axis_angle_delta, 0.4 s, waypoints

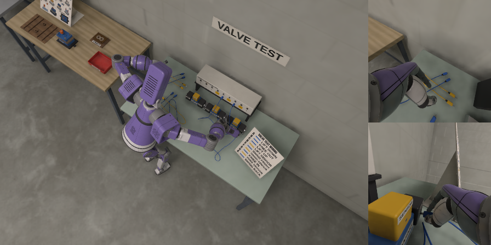R 559 -445 67, 48 -12 -87, 21 -95 25, 1, tips 13 36 124, 16 59 125, 7 45 62, -10 43 56. L 419 298 183, 30 -54 -79, -38 -82 42, 13, tips 15 -27 124, 15 -67 125, 6 -43 74, -10 -40 66. Base. Camera -363 -818 2198, 27 31 -91, 78 -62 2

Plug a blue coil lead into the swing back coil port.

right position: -0.1 0.2 0.0; rotation: 0.55 -0.42 0.72 0.3; gripper: 0.0; thumb: 0.6 2.1 -0.8; index: 0.4 -2.2 -1.0; middle: 0.0 0.0 0.0; ring: 0.0 0.0 0.0
left position: 0.1 0.0 0.0; rotation: -0.32 0.94 -0.08 0.1; thumb: 0.0 0.0 0.0; index: 0.0 0.0 0.0; middle: 0.0 -0.1 0.0; ring: 0.0 0.0 0.0
base: 0.0 0.0 0.0
